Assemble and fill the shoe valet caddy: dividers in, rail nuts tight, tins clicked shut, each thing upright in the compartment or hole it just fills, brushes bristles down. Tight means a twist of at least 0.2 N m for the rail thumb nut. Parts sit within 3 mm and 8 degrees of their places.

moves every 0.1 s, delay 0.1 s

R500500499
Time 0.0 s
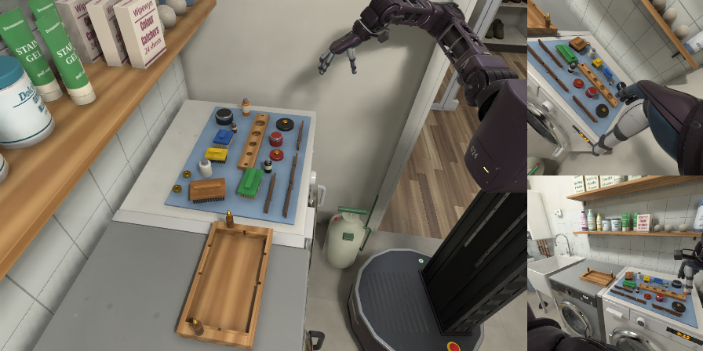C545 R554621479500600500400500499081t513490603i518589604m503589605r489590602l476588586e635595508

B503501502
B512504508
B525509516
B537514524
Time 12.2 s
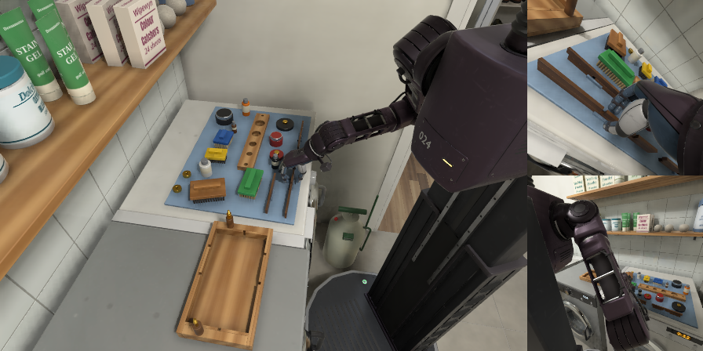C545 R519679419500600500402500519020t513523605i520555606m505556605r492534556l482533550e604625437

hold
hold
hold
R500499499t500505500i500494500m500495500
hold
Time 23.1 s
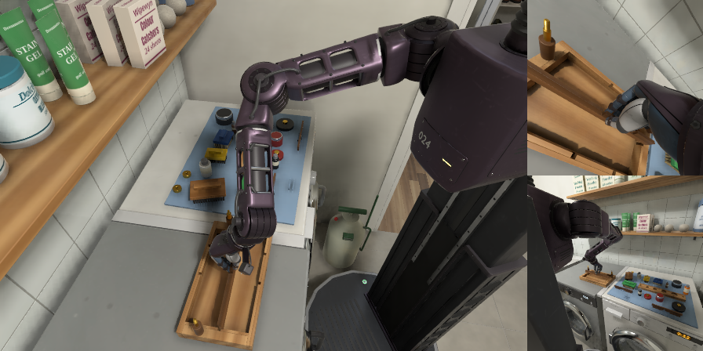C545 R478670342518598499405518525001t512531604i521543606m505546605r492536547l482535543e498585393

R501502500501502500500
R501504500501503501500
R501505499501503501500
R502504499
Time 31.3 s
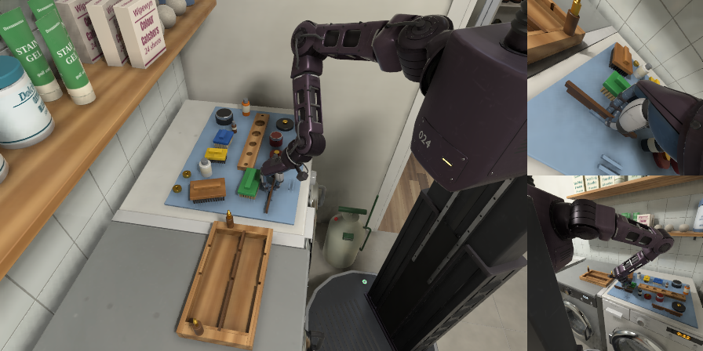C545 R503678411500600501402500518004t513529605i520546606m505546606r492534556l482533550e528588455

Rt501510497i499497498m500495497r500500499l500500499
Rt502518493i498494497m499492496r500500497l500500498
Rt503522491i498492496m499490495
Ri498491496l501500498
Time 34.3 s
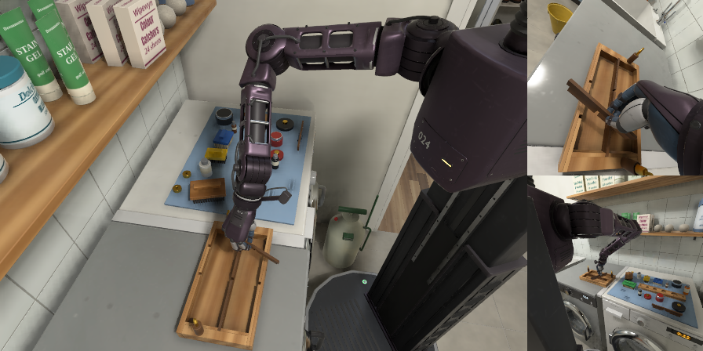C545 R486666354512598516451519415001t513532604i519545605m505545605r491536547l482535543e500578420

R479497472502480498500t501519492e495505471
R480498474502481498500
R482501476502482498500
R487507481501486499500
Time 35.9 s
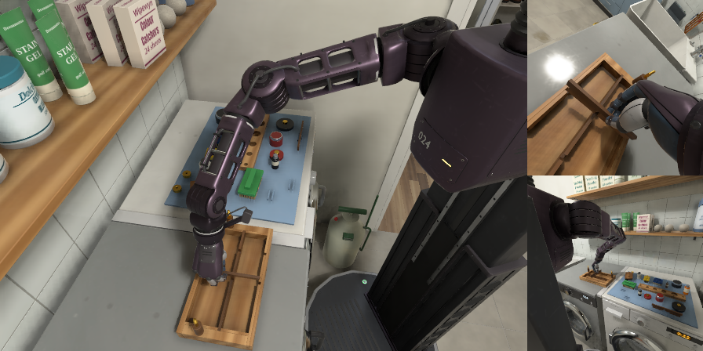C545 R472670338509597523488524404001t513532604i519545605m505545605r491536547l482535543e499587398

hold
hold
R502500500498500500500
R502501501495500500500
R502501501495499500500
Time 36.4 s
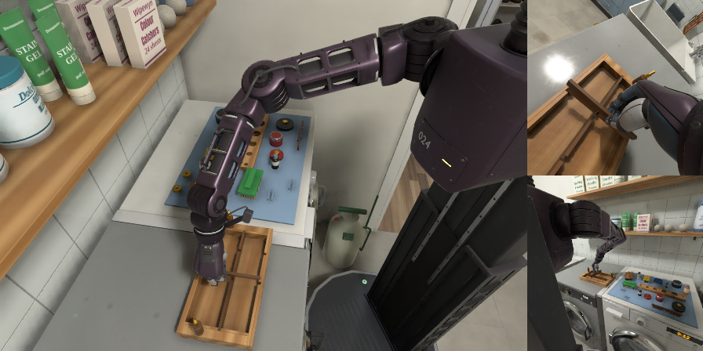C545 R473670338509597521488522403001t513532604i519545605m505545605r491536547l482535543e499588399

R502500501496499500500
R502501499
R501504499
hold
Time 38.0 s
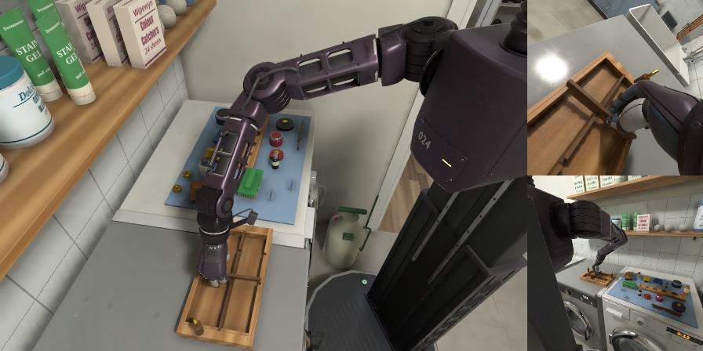C545 R473674338503598517488518402001t512532604i519545605m505545605r491536547l482535543e499590401

hold
R502502500500501502500
R502505500501502504500e498495496
R501505500
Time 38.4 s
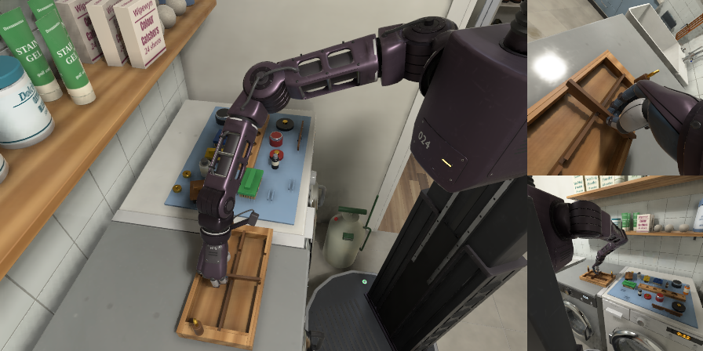C545 R473674338501599517487517402001t511532604i519545605m505545605r491536547l482535543e499589401

R501503499500501501500
R501501498
R501500497
R501500497
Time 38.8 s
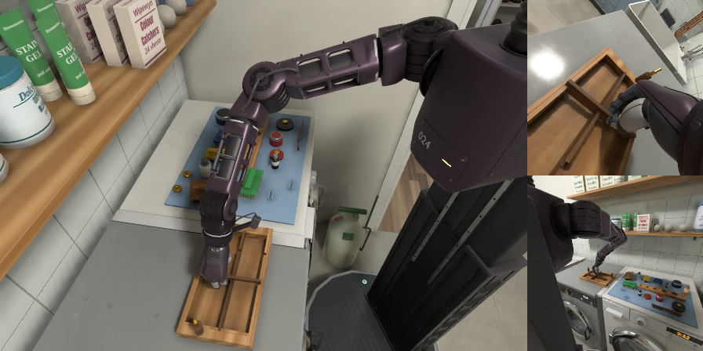C545 R473675338499598518485517403001t511532604i519545605m505545605r491536547l482535543e499589400

R501500497
R501501499496500501500
R501501501491500502500t502519492i499491496
R502502502490500502500
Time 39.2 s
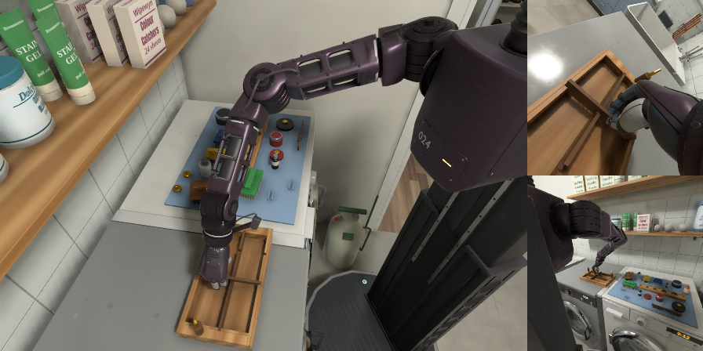C545 R473676338499599514485514402001t511531604i519544604m505544605r491536547l482535543e499590400

R502502503491500501500
R501501502494500501500i499492497
hold
hold
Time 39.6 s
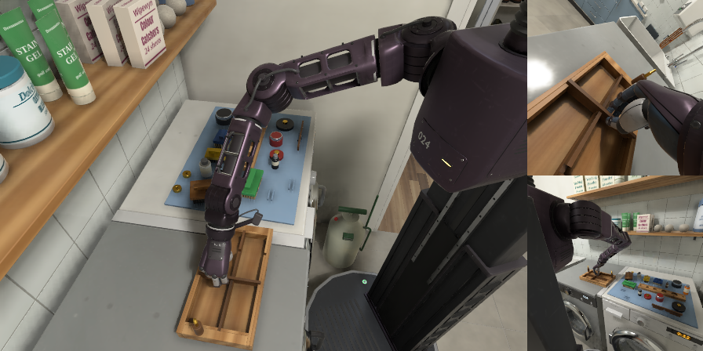C545 R473677338497600503485503401001t512531604i520545605m505544605r491536547l482535543e501593406

hold
hold
R502500500
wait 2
R502502500497499501500
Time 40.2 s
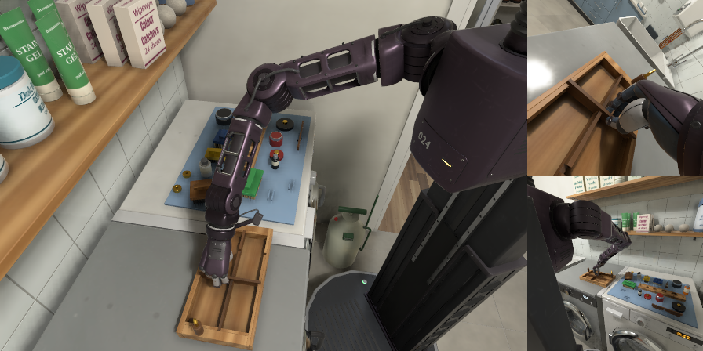C545 R473677338497600503485503401001t512531604i521545605m505545605r491536547l482535543e501593407

R502504501495499501500
R502504501495500501500t503519493
R502503500496500502500
hold
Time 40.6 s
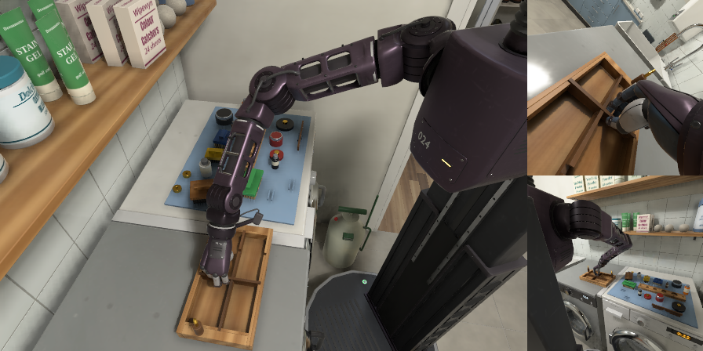C545 R473678339496600499486498401001t512531604i521545605m505545605r491536547l482535543e503596409

hold
R501501499
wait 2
Rt501510496i498496498m500495497
R501500499t499500500i500499500m500499500
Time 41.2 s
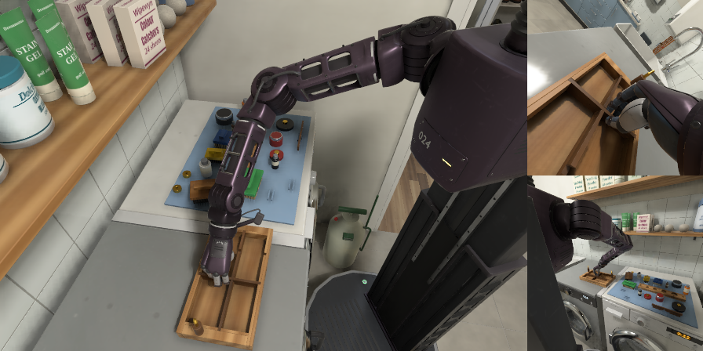C545 R473678339494600496486495401002t512531604i520545605m506545605r491536547l482535543e503597410

Rt500498500i500502500m500502500
R501497499t500496500i501504500m500504500
R502485500t500492500i501510500m500511500r500500501l500500501
R503471504500502500500i500509500r500497503l501498502e491470510
R507464517500506499500t500496500i499506500m500506500r500498505l500498504e494463525
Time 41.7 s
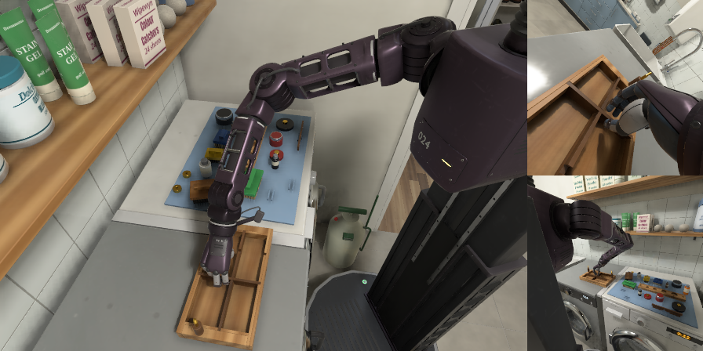C545 R473676339494600496486495401011t512526604i521550605m506550605r491536547l482535543e502595410

R513465531500510499500r500499503l500499503e504473543
R519478541500514499500r500500502l500500502e518494556
R522491546499516499500r500500502l500500501e529510558
R522500550500517499500t500501500l500500501
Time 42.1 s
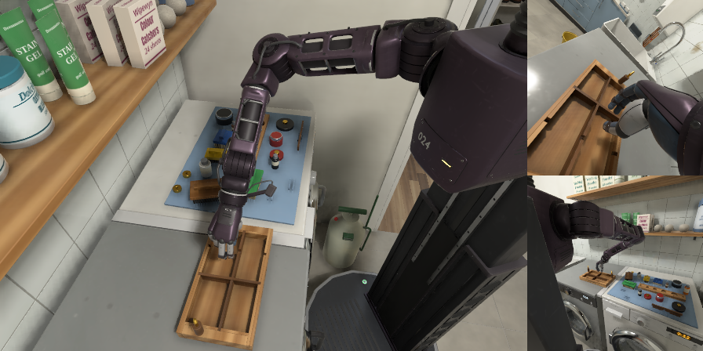C545 R477663350494600497473495404021t512522604i520556605m506556605r492534551l482533547e504585426

R521501552500518499500r500500502l500500501
R521500553500518499500r500500502l501500501
R522500554500517499500l501500501
R522500554500517499500r500500502l500500501
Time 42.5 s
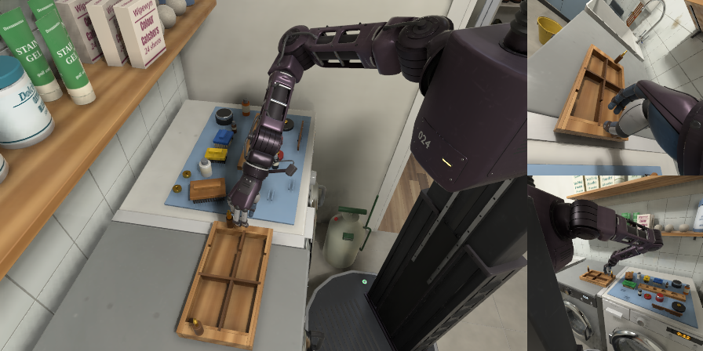C545 R487663374495600497447495415020t512523604i520556605m506556605r492533554l482533548e520589447

R522501554500517499500l500500502
R523501554500517499500
R524501555500517499500
R524501553500518499500
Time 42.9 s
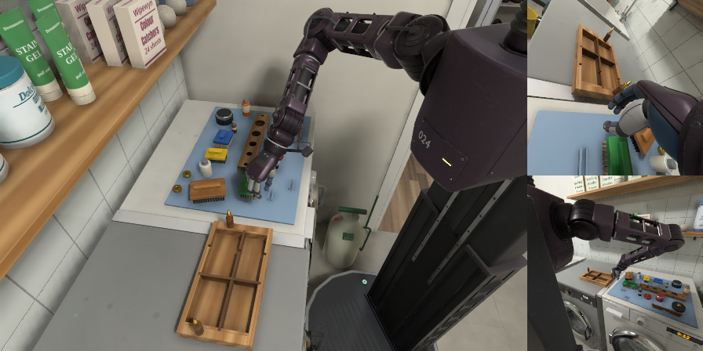C545 R497663397496600498428495431020t512523604i520556605m506556605r492533556l482533550e536584462

R523501552500518499500
R521500552501517499500
R520500553500517499500
R520500552500518499500
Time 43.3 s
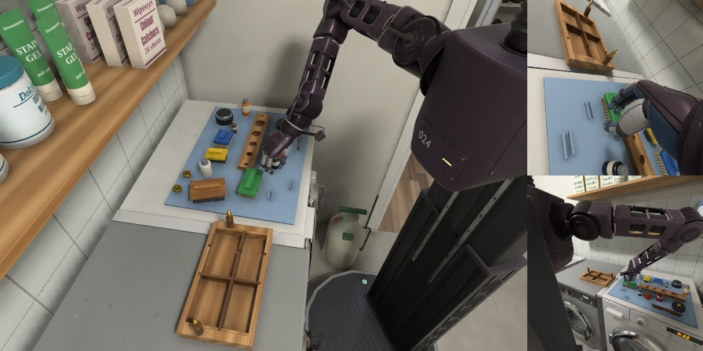C545 R506664419496600499413497451020t512523604i520556605m506556605r492533556l482533550e549573469

R520500550500517499500e520479506
R520500550500517499500e521481505
R520501551500518499500
R519502552500518499500
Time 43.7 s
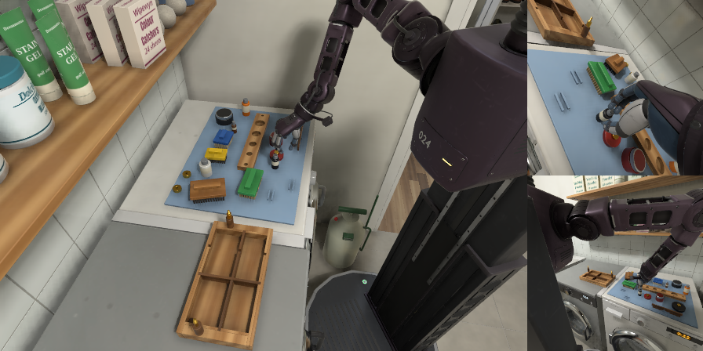C545 R515664441497600499404497474020t512523604i520556605m506556605r492533556l482533550e557563472

R518503552500517499500
R519502552500518499500
R521502551500518499500
R520504549500517499500
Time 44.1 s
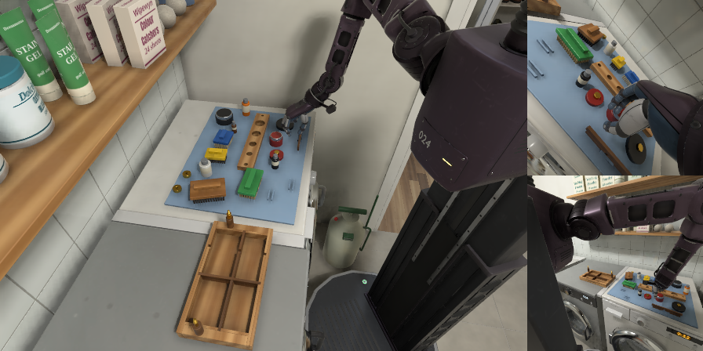C545 R522665460498600500400498495020t512523604i520556605m506556605r492533556l482533550e563558473

R517506544501515499500
R511511530501511499500
R506515514500506500500
R502513504
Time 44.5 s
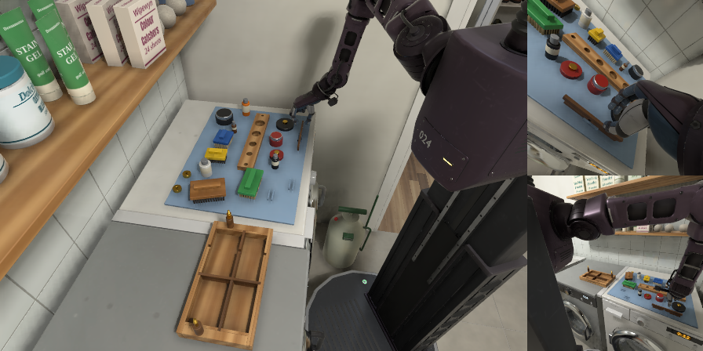C545 R530668478500600500401500517020t512523604i520556605m506556605r492533556l482533550e565559473

R500508500
R500503498501500499500
hold
hold
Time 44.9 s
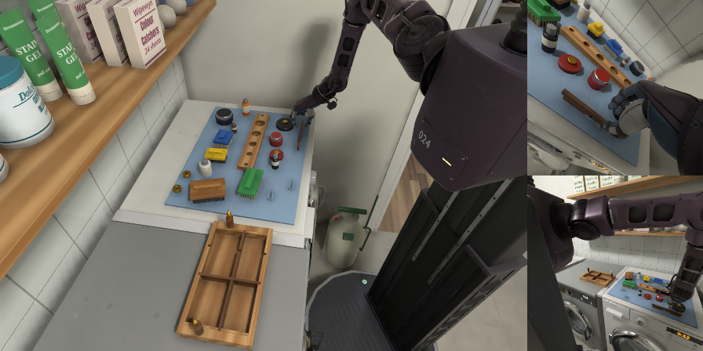C545 R530671479500600500402500518020t512523604i520556605m506556605r492533556l482533550e563563473

hold
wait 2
R499500498
R498500497
hold
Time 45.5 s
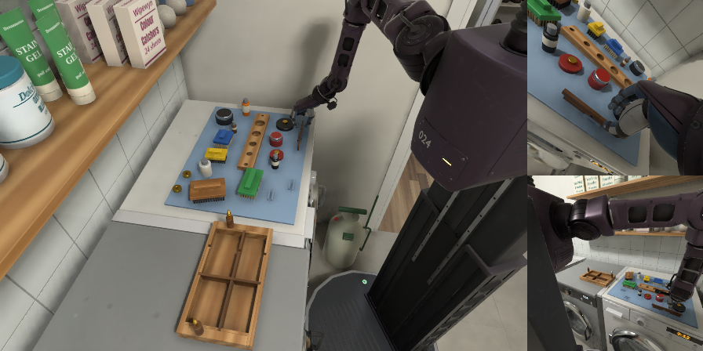C545 R530672479500600500402500518020t512523604i520556605m506556605r492533556l482533550e563563473

hold
hold
R500507500e499509501
R500514500
R499515499
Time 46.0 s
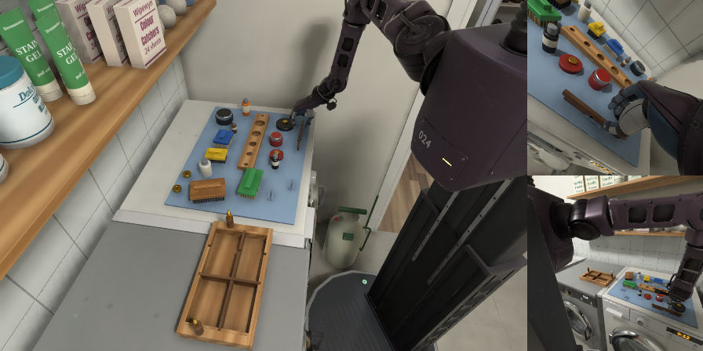C545 R530672479500600500402500518020t512523604i520556605m506556605r492533556l482533550e563564473

R499511499
R499505498
R500501499501500500500
hold
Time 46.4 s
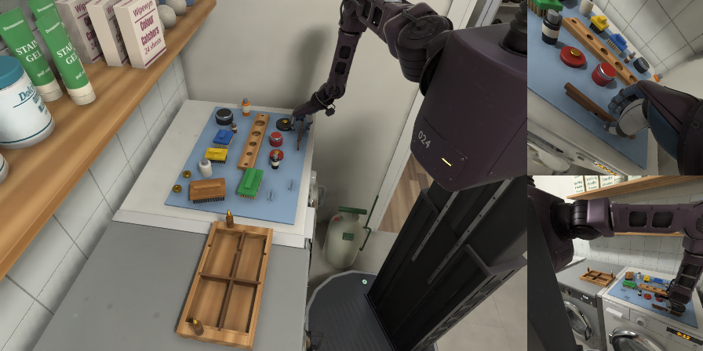C545 R530677479500600500402500518020t512523604i520556605m506556605r492533556l482533550e561568473

hold
hold
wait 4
R500501498e502502499
R500503498e503505500
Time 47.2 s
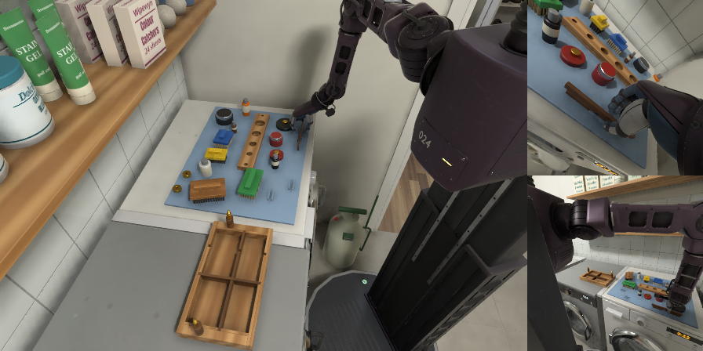C545 R530677479500600501402500518020t512523604i520556605m506556605r492533556l482533550e561568473

R499504499e502506500
R499502499
hold
R500499498
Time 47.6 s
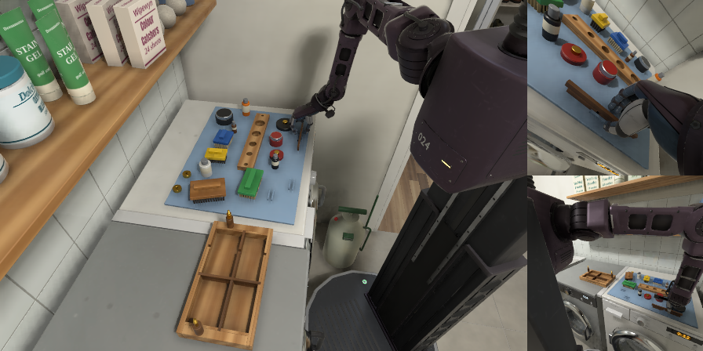C545 R530679479500600501402500518020t512523604i520556605m506556605r492533556l482533550e562570473

hold
hold
Rt500505500i500496500m500495500
hold
Ri500496500m500495500
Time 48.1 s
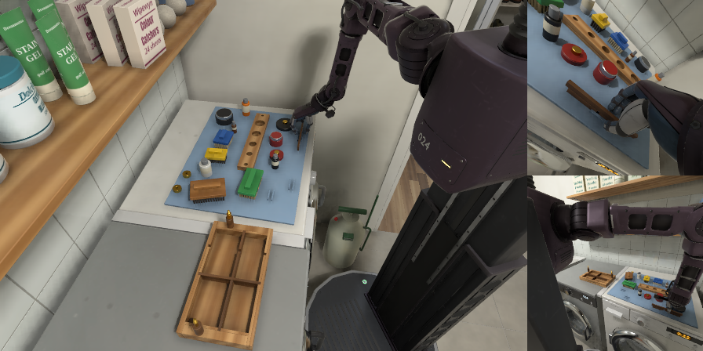C545 R530679479500600501402500518016t512526604i520554605m506553606r492533556l482533550e562570473

Rt500504500i500495500m500494500
Rt500504500m500494500
Rt500504500i499495500m500494500
Rt500504500i499495500m500494499
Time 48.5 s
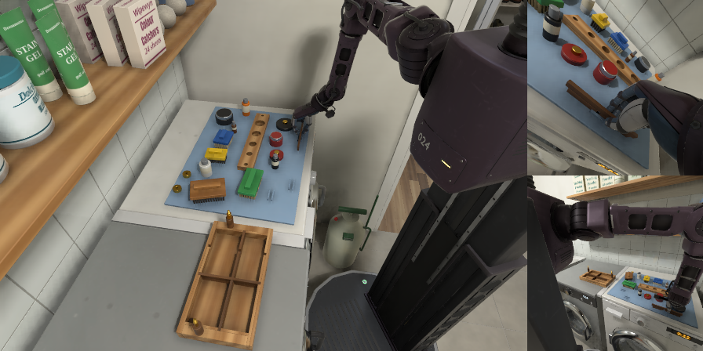C545 R530679479500600501402500518005t512530605i520548605m506547606r492533556l482533550e562570473

Rt500499500i500495500m500499499
Rt500502499i500497500m499497499
Rt501512496i499497498m499494497r500500499l500500499
Rt502520493i498494497m499491496r500500497l500500498
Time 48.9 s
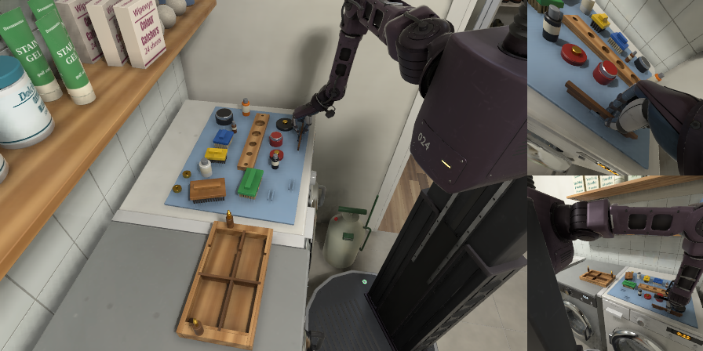C545 R530679479500600501402500518004t512529605i520545606m505545606r492533556l482533550e562570473

Rt503524490i498492495m499489494l501500498
Rt503522491i498491496l501501498
Rt502521491i498490496r500500498l501501498
Rr500500498
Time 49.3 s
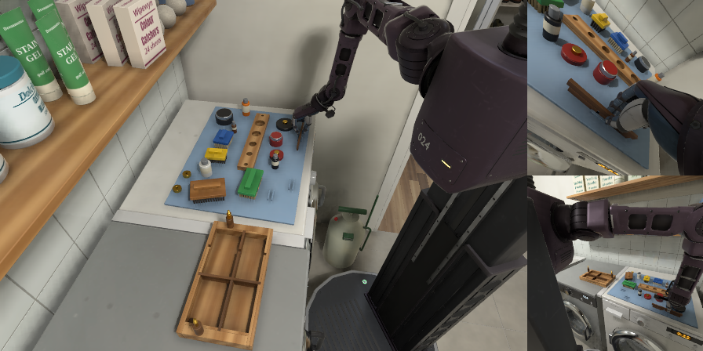C545 R530679479500600501402500518001t513532604i520546605m506545606r492533553l482533548e562570473

Rr500500498l500500498
hold
R500497498r500500498l500500498
R499489498
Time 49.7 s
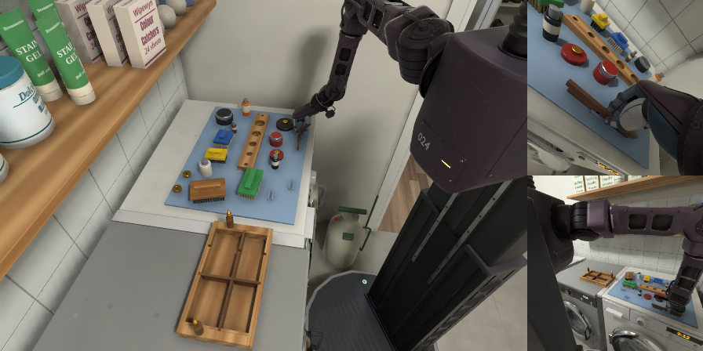C545 R530679479500600501402500518001t513532604i521545605m506545606r492533551l482534545e562570473

R498480494500498500500
R494476480501493499500r500501498l500501498
R489477466502488499500
R482483455502484499500
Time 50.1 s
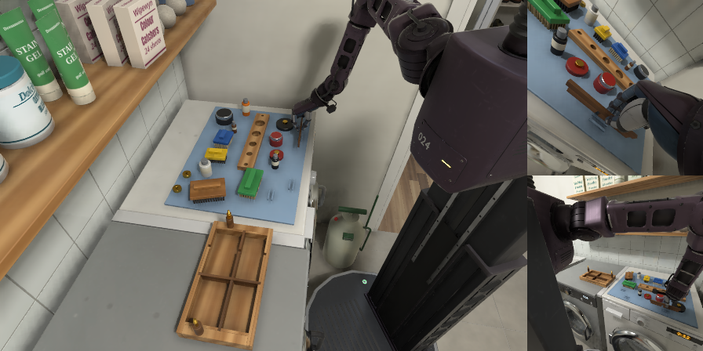C545 R528671474500600502401500512001t513532604i521545605m506545606r492534548l482534543e569565474

R477489450502482498500
R475491448502481498500r500501499
R477490448502481498500
R477489448502481498500
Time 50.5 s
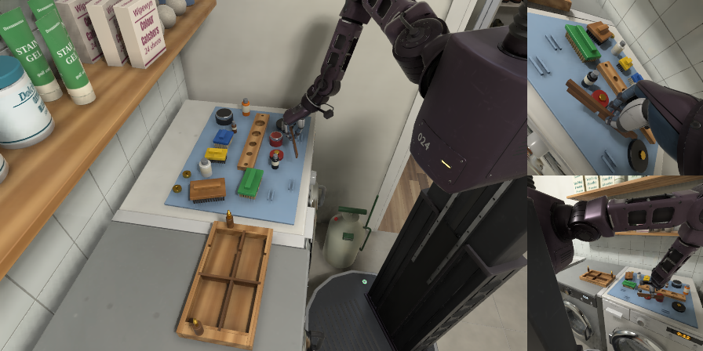C545 R519666455502600505401503487001t513532604i521545605m506545606r492535547l482535543e564561473

R478489448503481498500
R478489448503481499500
R477489448503481499500
R477489448502480498500
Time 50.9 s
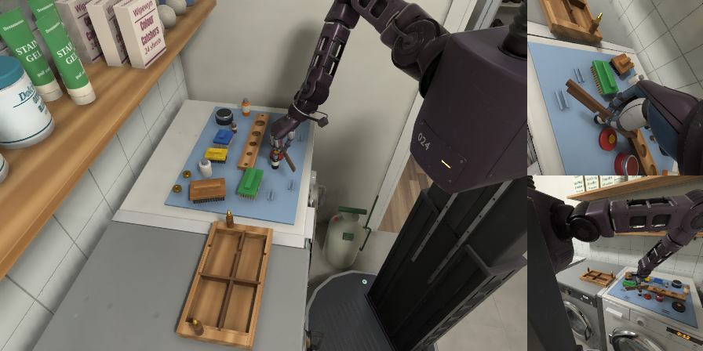C545 R510662434502599510408506461001t513532604i520545605m506545606r492535547l482535543e556563472

R479489449502481498500
R479489448502481499500
R478489447502480499500
R480488447503480498500
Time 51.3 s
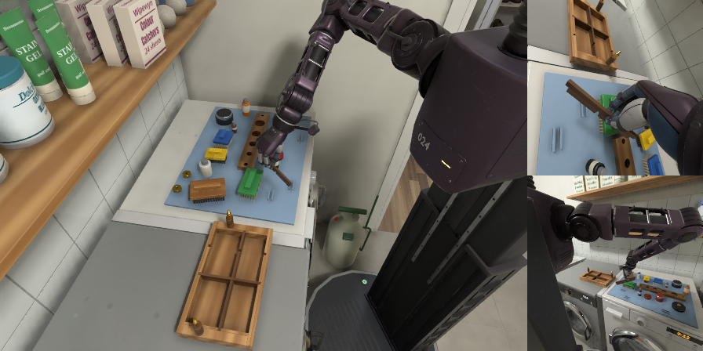C545 R501658413502599513422510438001t513532604i520545605m506545606r492535547l482535543e548573469

R480487447503480498500
R479487449503481498500
R478487450502481498500
R477488449502481499500
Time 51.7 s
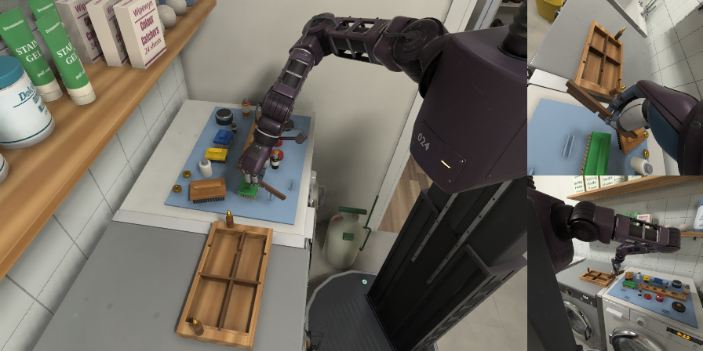C545 R493653395501598517440514421001t513532604i520545605m506545606r492535547l482535543e535587461

R477490449502481499500
R477493448503481499500
R478498449503481499500e464511453
R481510453502483499500e471511454
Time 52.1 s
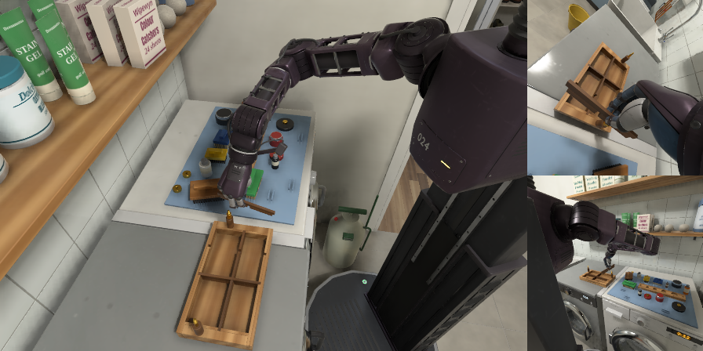C545 R482649371498598521467519407001t513532604i520545605m506545606r492535547l482535543e520596445

R484524460502485499500
R491538475501490500500
R497543489501495500500
R501536497
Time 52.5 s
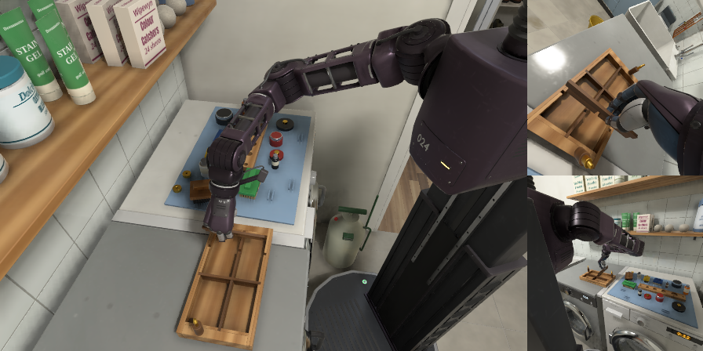C545 R475658358496597523485522404001t513532604i520545605m506545606r492535547l482535543e511601428

R501524499
R501513500
R501507500
hold
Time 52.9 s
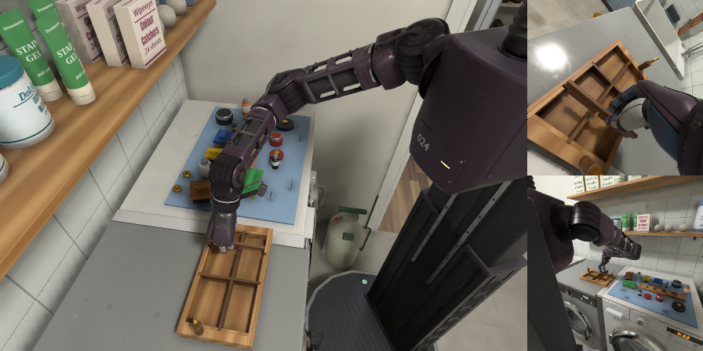C545 R475669357495597523486522404001t513532604i520545605m506545606r492535547l482535543e512606424

R501500499
hold
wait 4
R502500500
hold
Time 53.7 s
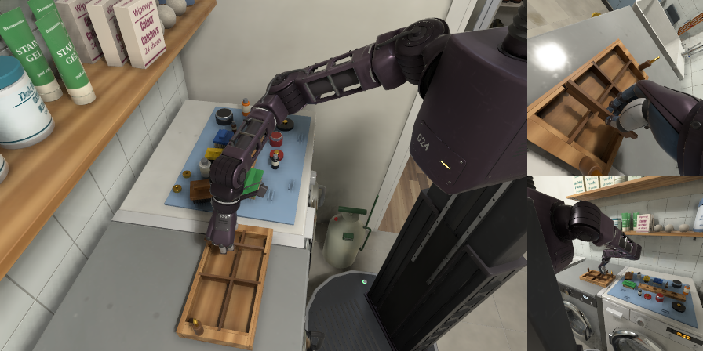C545 R475670357495597523486522404001t513532604i520545605m506545606r492535547l482535543e512607424

R502499500t503521491r499501500
hold
hold
R501500499
R501501499498501500500
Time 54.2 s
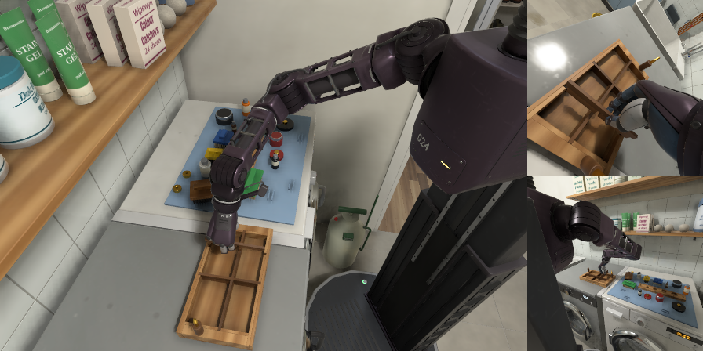C545 R476670357495597523486522404001t513532604i521545605m506545606r491536547l482535543e512607424

R502501500497502501500
R503501501i497490495
R503501500498501501500
R502502500
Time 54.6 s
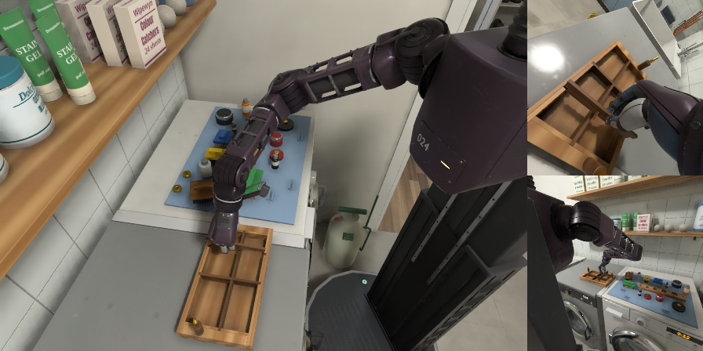C545 R476670358495598520484519403001t513532604i520545605m506545606r491536547l482535543e513607426

R501504500
hold
R502501499
R503500499
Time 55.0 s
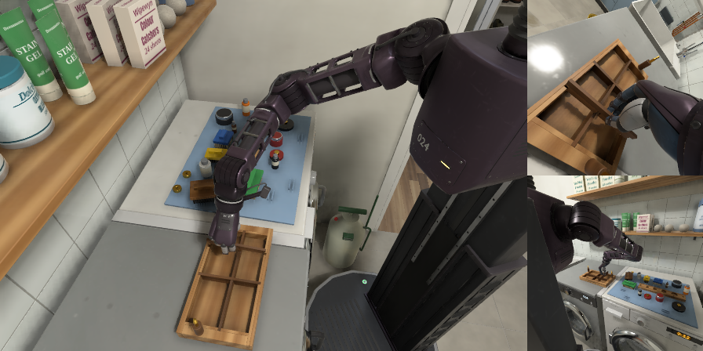C545 R476672358494598519483518403001t513532604i520545605m506545606r491536547l482535543e514608426

R503500499
R502501498
R501503498
R501504499500500498500
